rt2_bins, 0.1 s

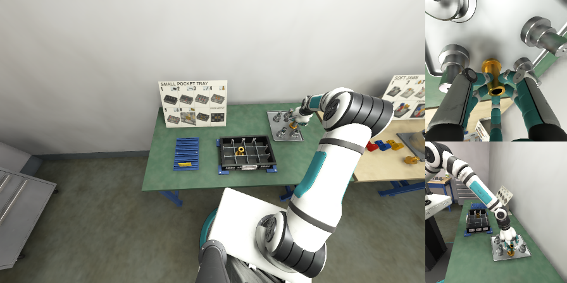R 785 -94 77, 41 -13 -90, 86 -27 43, 27, tips 0 -23 146, 19 -7 146, 13 16 146, -13 17 146, -20 -6 146. Base. Camera 9 211 799, 50 19 -85, 35 -94 0

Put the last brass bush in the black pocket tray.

0 128 128 144 129 131 128 235 128 128 128 128 128 128 128 129 129 128 128 128 128 128 128 128 128 128
